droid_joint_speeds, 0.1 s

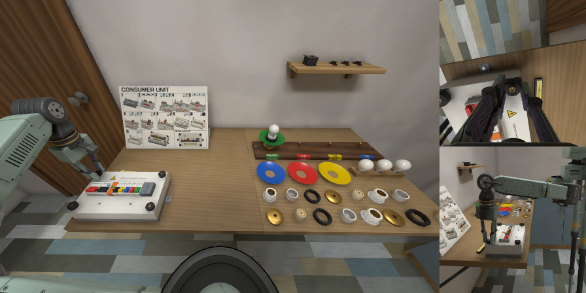R joints -94 99 81 81 82 100 111, 580 458 85, 0 0 -100, 98 -18 0, 24. Torso joints 580. Base. Head 0 42. Camera 240 0 516, 74 0 -67, 0 -100 0

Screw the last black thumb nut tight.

[0.00, 0.00, 0.00, 0.00, 0.00, 0.00, 0.00, 1.00, 0.000, 0.000, 0.000, 0.00, 0.00, 0.00]
